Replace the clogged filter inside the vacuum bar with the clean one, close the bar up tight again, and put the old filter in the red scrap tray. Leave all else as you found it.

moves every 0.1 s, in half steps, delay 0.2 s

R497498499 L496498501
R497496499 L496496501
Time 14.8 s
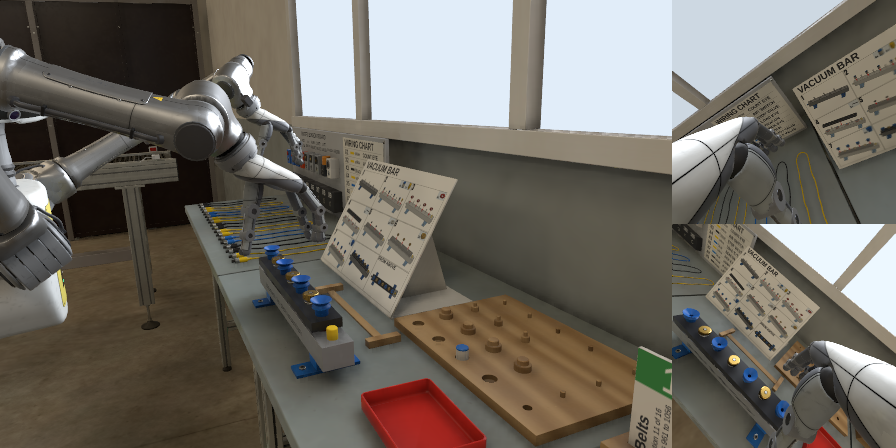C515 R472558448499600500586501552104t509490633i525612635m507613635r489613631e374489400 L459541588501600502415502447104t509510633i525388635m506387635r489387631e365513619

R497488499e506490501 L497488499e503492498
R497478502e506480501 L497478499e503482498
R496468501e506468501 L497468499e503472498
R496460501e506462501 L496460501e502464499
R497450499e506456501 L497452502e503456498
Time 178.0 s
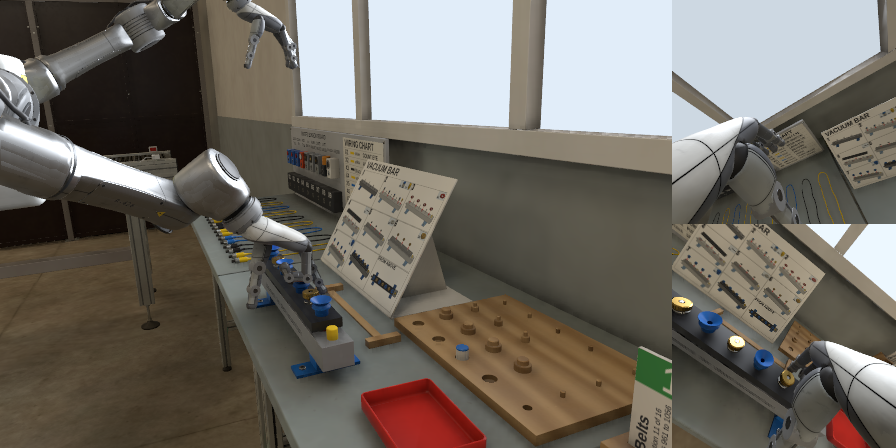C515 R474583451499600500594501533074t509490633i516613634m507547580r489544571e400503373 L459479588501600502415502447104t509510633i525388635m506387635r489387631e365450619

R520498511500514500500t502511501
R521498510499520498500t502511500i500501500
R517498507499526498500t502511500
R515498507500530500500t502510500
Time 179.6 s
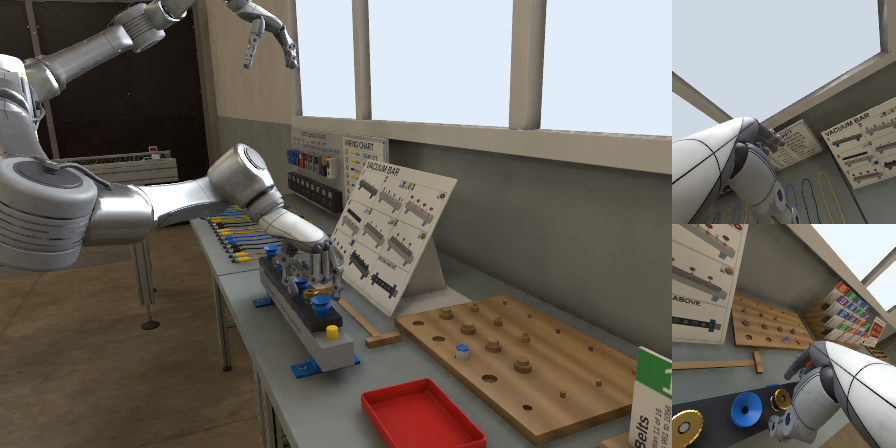C515 R483583455499600501591501458034t514520634i516593635m507547581r489543572e414529387 L459479588501600502415502447104t509510633i525388635m506387635r489387631e365450619

Ri500494500
Ri500495500
Rt500501500i500496500
Rt500508499i501489499m500500499r500500499
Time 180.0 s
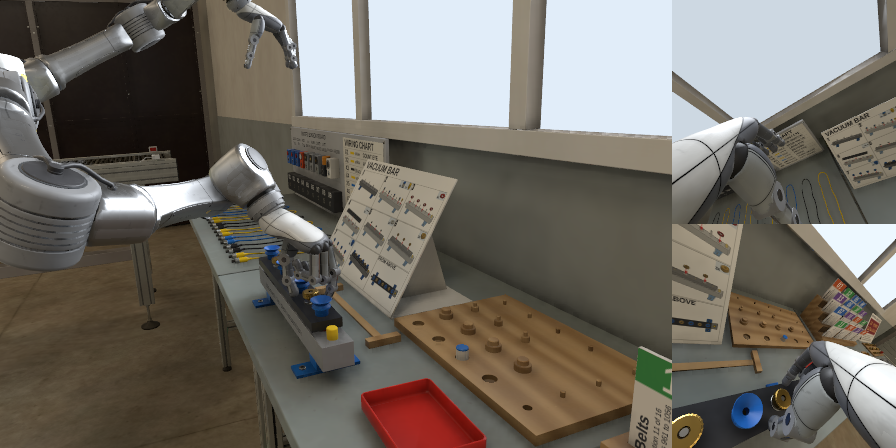C515 R483583456499600501590501457029t514520634i516583635m507547581r489543572e415529388 L459479588501600502415502447104t509510633i525388635m506387635r489387631e365450619

Rt503530492i504469491m500500497r500500497
Rt500499500i500499500m499500500r501500500
Rt499493502i499506502r500500501
Rt499502500i500496500m500500498r500500499
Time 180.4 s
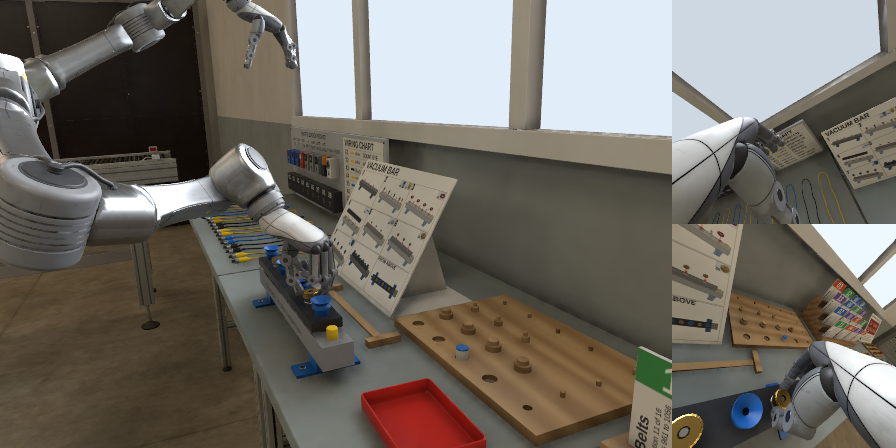C515 R483583455499600501590501457011t516531632i518570634m507547579r489544570e415529388 L459479588501600502415502447104t509510633i525388635m506387635r489387631e365450619

Rt500509499i500490498r500500497
Rt501512498i501489497m500500496
Rt500508499i501490498m500500497r500500497
R496496501t500507498m500500497r500500497
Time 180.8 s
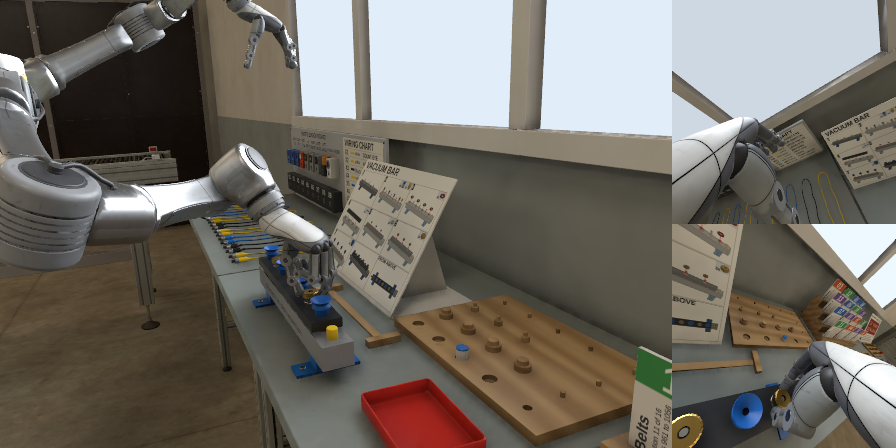C515 R483583455499600501590501457012t515531633i517571635m507547577r489543568e415529388 L459479588501600502415502447104t509510633i525388635m506387635r489387631e365450619

Rt500507498m500500497r500500497
Rt500508498i501490497m500500497r500500497
Rt500508498m500500497r500501497
Rt500508498m500500497r500501497
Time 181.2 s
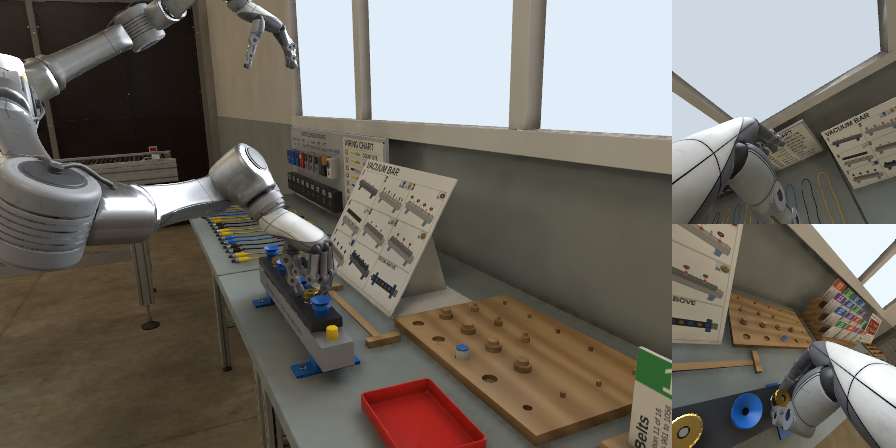C515 R483583455499600501590501457011t516532633i517570635m507547573r489544565e415529388 L459479588501600502415502447104t509510633i525388635m506387635r489387631e365450619

R496496501499496498500t500508498m500500497
R496496501499480498500t500508499m500501497r500501498
R496496501500460500500t500508499
R496496501500440500500t500508498r500501499
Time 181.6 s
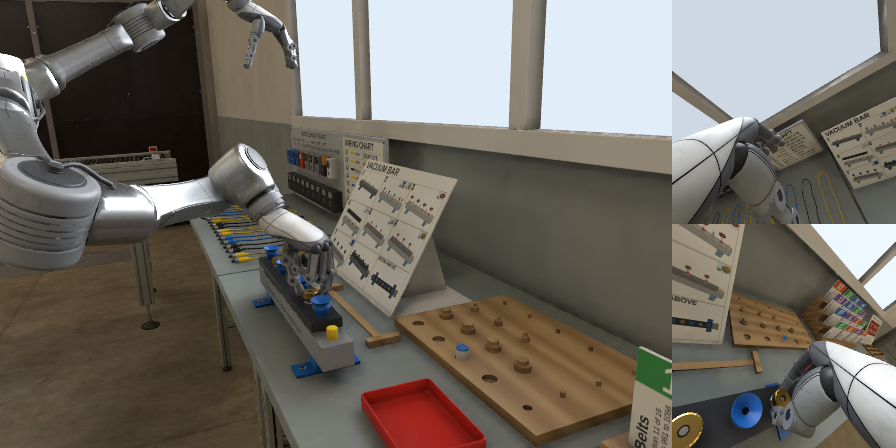C515 R483583455500600500593500462011t516532633i517570635m507548569r489545562e414528387 L460479588501600502415502447104t509510633i525388635m506387635r489387631e365450619

R497496499502424499500t500507498r499501499
R497496499502412499500t500507498e475406464
R497496499503406501500t500508498
R497498499501402502500t500508498
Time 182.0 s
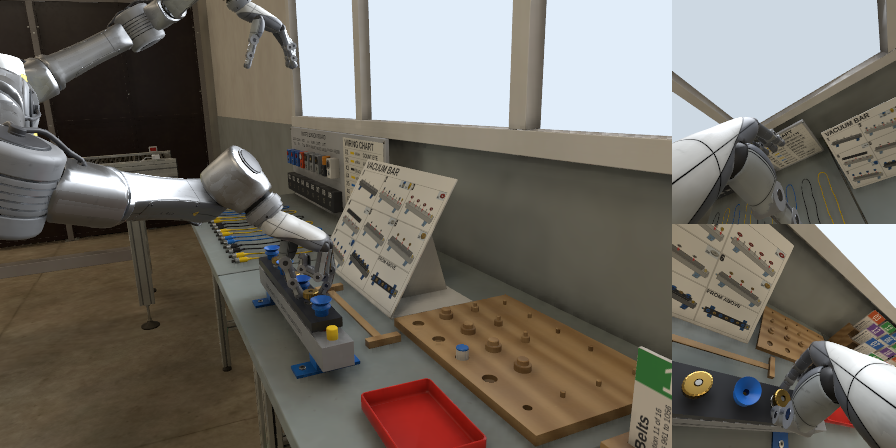C515 R483583455499600499599501511011t516532634i517570635m507548568r489546560e409513379 L459479588501600502415502447104t509510633i525388635m506387635r489387631e365450619

R498498501503406501500t499508498
R498496501503424498500t499508498
R499496498503442498500t499509498
R501496497502452499500t499510497i501492498
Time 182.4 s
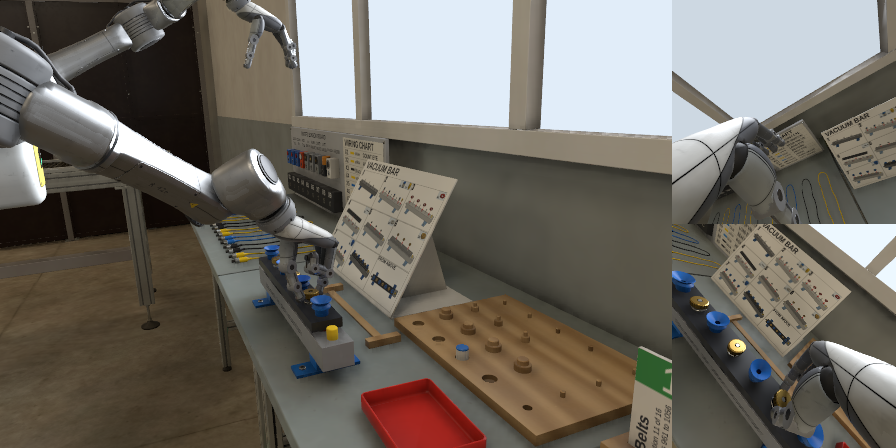C515 R483583455499600499573502568012t515531634i517569634m507548568r488546560e412489381 L459479588501600502415502447104t509510633i525388635m506387635r489387631e365450619

R501496497500454500500t500510497
R497496499500458500500t500510497
R497496502501472502500t499509498
R498496501501488502500t499509498
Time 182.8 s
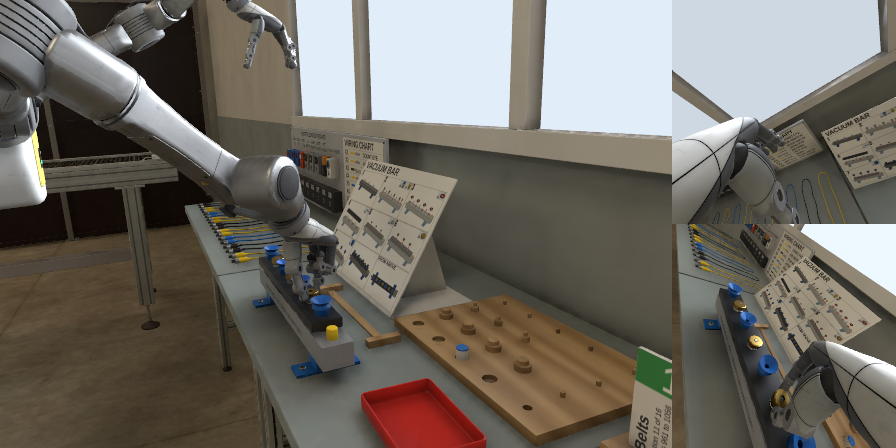C515 R483583455500600499548501588012t515531633i517569634m507548568r488546560e417482385 L459479588501600502415502447104t509510633i525388635m506387635r489387631e365450619

R498496501t499509498
Rt499509498
Rt499507499i501494499
Rt500502500i501498500
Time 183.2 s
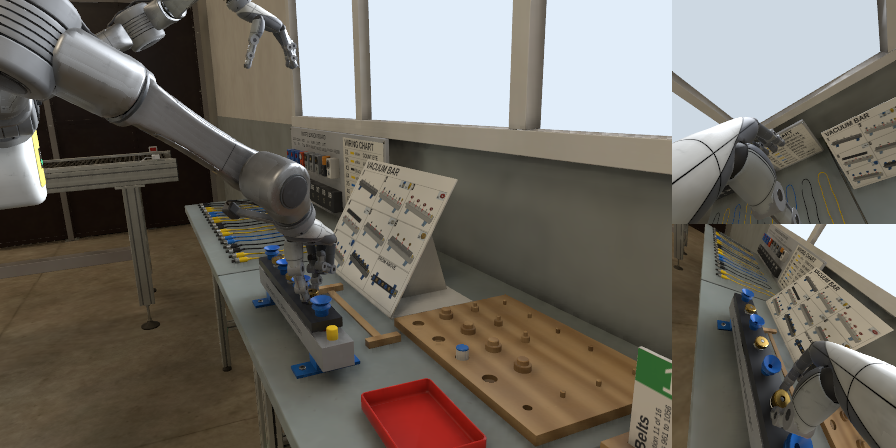C515 R483583455499600500543501590012t515531633i516569634m507548568r488546560e417483385 L459479588501600502415502447104t509510633i525388635m506387635r489387631e365450619

Rt500500499i500501500
Rt500500499
Rt500500499i500501500
Rt500499500i500501500
Rt500498500i500503500
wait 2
Rt500499500i500501500m500499504r500499504
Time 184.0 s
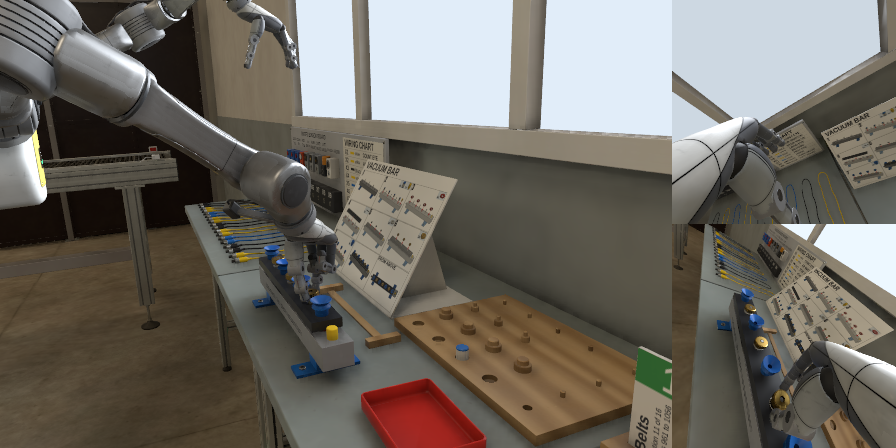C515 R483583455499600500543501590018t515527633i517573635m507548568r488546560e417483385 L459479588501600502415502447104t509510633i525388635m506387635r489387631e365450619

R497498499500502500500t500498501i500502501m500499506r501497506
R497498499499518498500m500500506r501497507
R497498499499534498500m500500507r500499506
R495496503500544500500i500501500m500500502r500500505e486514487
R493498505502546499500m500500502
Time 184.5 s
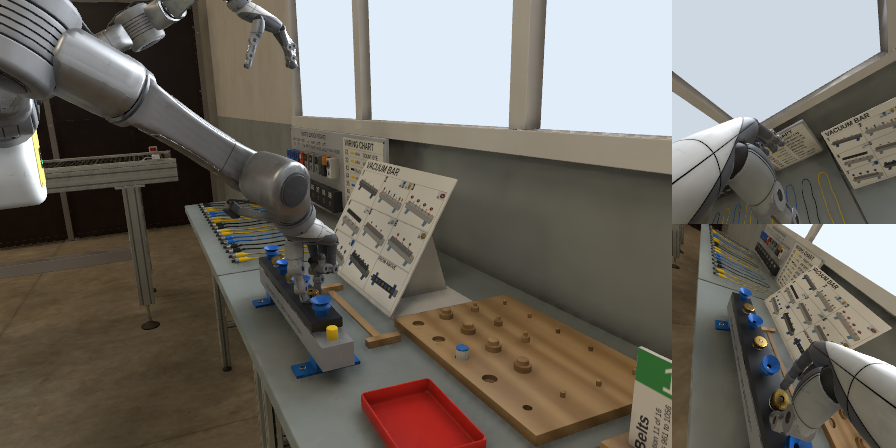C515 R483583455499600499550501587020t514525634i517576636m507548574r489543567e417481385 L459479588501600502415502447104t509510633i525388635m506387635r489387631e365450619

R494500502502548499500m500500502r500500502
R496500501502562499500e470584470
R497500499502582499500m500500502
R496498498501594497500m500500502
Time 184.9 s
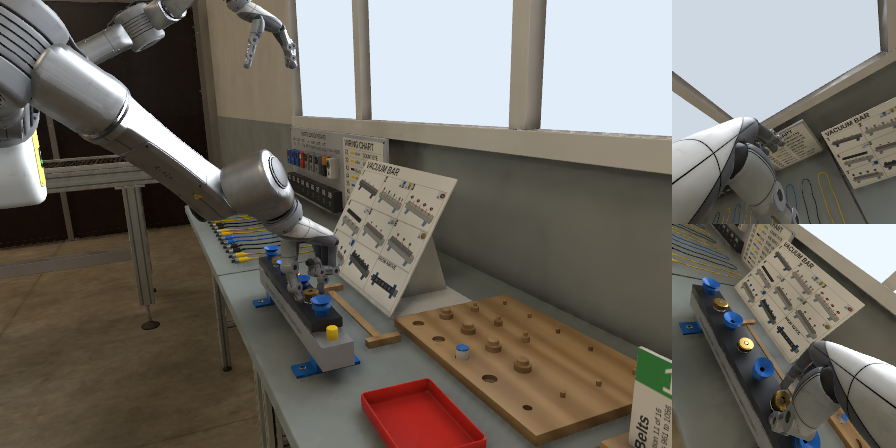C515 R483583455498600499576502565021t514525634i517577636m507547578r489543571e412490380 L459479588501600502415502447104t509510633i525388635m506387635r489387631e365450619

R497496499499596498500
R497498502497592499500e522610528
R496498505497586499500
R498498504497572499500
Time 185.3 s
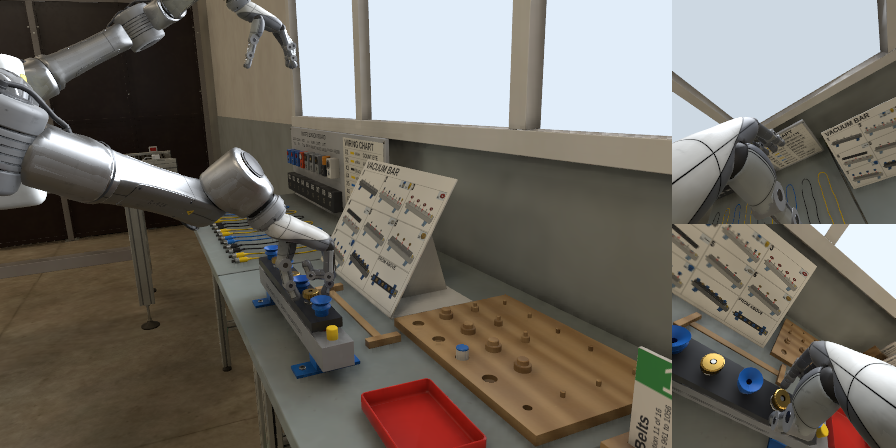C515 R483583455499600501600501506021t514525634i517577636m507547580r489543571e410514380 L459479588501600502415502447104t509510633i525388635m506387635r489387631e365450619

R497498502497556499500
R496498501497534499500
hold
R496498501498502501500
